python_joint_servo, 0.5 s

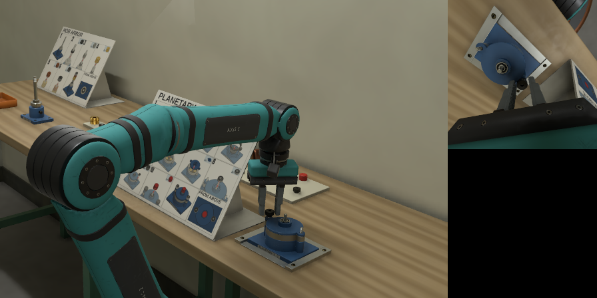R joints 53 -29 126 0 82 -49, 243 -242 81, 0 0 -100, 7 100 0, 27. Base. Camera -1027 165 696, 92 -21 -33, -20 -98 5
arm.servo_j([0.924, -0.503, 2.207, -0.001, 1.437, -0.858])
arm.gripper.move(0.027)
base.move(0.000, 0.000, 0.000)

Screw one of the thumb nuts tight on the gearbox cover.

arm.servo_j([0.924, -0.504, 2.207, -0.002, 1.437, -0.749])
arm.gripper.move(0.013)
